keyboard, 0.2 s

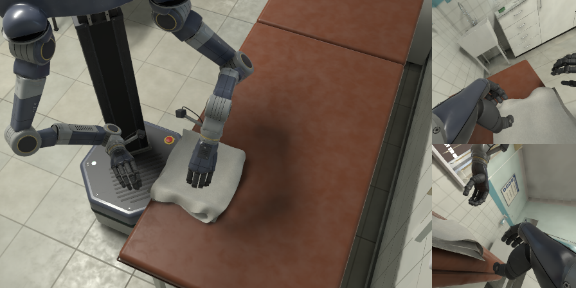R -252 1335 773, 40 45 -80, 20 -89 -40, 50, tips 15 14 124, 21 79 125, 4 79 125, -13 80 122, -28 81 109. L -61 1245 758, -13 99 3, 26 0 97, 36, tips 15 -21 124, 21 -72 126, 4 -73 125, -13 -73 121, -27 -75 109. Camera 2073, 0 82 57, 100 0 0

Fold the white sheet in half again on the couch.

R> a5 f10 w23 i1 e3
